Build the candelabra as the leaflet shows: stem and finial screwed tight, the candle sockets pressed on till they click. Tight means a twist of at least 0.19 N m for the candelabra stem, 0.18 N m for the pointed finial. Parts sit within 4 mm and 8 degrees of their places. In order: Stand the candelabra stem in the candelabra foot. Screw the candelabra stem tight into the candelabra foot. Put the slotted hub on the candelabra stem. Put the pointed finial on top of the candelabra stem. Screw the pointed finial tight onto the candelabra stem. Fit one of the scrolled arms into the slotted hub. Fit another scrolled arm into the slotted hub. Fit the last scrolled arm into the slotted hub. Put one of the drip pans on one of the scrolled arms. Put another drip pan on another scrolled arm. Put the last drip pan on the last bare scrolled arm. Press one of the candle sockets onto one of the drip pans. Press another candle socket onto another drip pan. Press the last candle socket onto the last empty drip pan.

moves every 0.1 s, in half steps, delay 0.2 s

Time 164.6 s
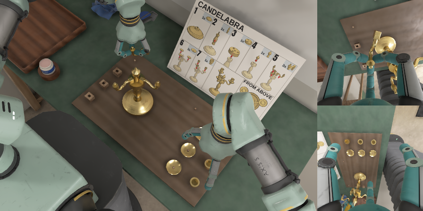C562 R539685315500600500407500462142t500418647i570541646m429541647e565640251 L482704411499600496587499451012t500515631i513494631m489494631e412638416

L504464493499588496500
L505468495499590496500
L505474495498590494500
L503478495496590495500
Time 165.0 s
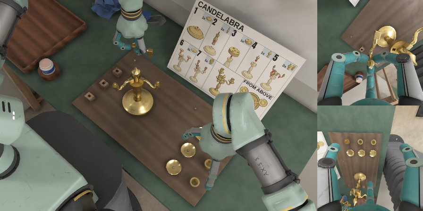C562 R539685315500600500407500462142t500418647i570541646m429541647e565640251 L483698410499600495551496414012t500515631i513494631m489494631e413633414

L503484495496590495500
L501488496496590495500
L501496496498590494500
L501504498498588494500
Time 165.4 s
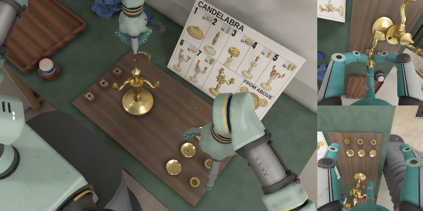C562 R539685315500600500407500462142t500418647i570541646m429541647e565640251 L484696410499600494493494400012t500515631i513494631m489494631e414630413

L501512498498588494500
L501518498496582495500
L499520498497568497500t500488491i486511488m511509492
L498518499499552496500
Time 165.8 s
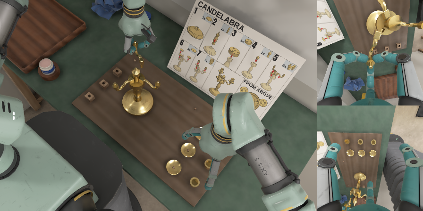C562 R539685315500600500407500462142t500418647i570541646m429541647e565640251 L485698409499600493445493417012t500515631i513494631m489494631e415630413

L498510501499532498500
L498502499499516498500
L498498499
L496498499500504500500
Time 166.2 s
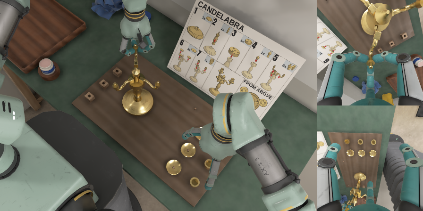C562 R539685315500600500407500462142t500418647i570541646m429541647e565640251 L485700409499600493431494428012t500515631i513494631m488495631e416632413

L496498499500502500500
hold
hold
hold
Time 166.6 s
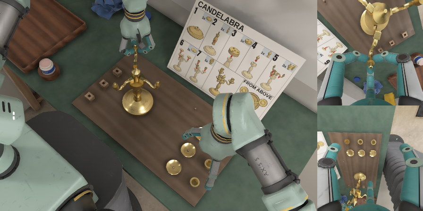C562 R539685315500600500407500462142t500418647i570541646m429541647e565640251 L485700409498600493430494429012t500515631i513494631m488495631e416632413

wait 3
L498500492498496501500
L498504486498492501500
L498510486498492501500
L497510490
L496510495
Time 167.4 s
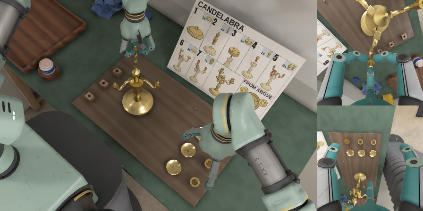C562 R539685315500600500407500462142t500418647i570541646m429541647e565640251 L485701408498600492432493427012t500515631i513494631m488495631e416632413

L495506497
L495504497
L495504497502500499500
L497502497504500501500
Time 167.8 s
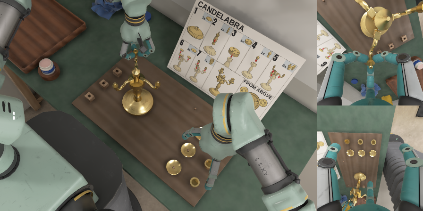C562 R539685315500600500407500462142t500418647i570541646m429541647e565640251 L485703407498600492432493427012t500515631i513494631m488495631e416633414

L498502499504500501500
Li487511488m511508492
L498500499502500499500
hold
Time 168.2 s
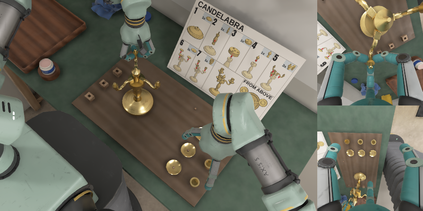C562 R539685315500600500407500462142t500418647i570541646m429541647e565640251 L485704407498600494433494426012t500515631i513494631m488495631e416633414

hold
hold
L498498499502500499500
L498500499504500499500
L497502497506500500500
